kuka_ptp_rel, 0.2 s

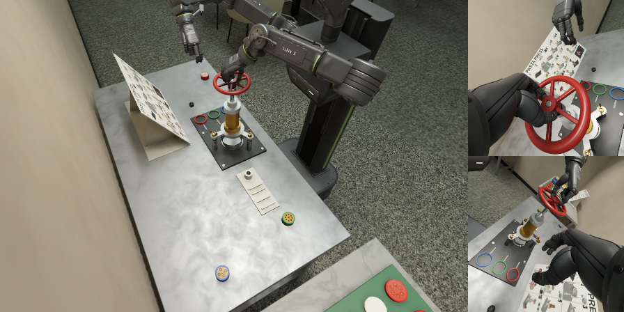R joints 128 55 -110 86 140 -81 -54, 493 -239 322, 0 0 -100, 11 99 0, 45, tips 13 10 104, 20 68 106, 5 68 105, -8 34 55, -17 33 50. L joints 133 28 -103 106 104 -60 49, 458 -15 339, -3 -5 -100, -84 53 0, 15, tips 12 -20 104, 12 -57 104, 5 -38 53, -9 -36 47, -18 -35 42. Torso joints 592. Base. Camera 816 653 916, -29 -53 -80, -88 48 0

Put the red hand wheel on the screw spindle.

R: GRIP(45.7)
L: PTP_REL {A1 0.52, A2 -0.82, A3 -0.76, A4 0.28, A5 -0.66, A6 -0.23, A7 0.20}
L: GRIP(0.5)
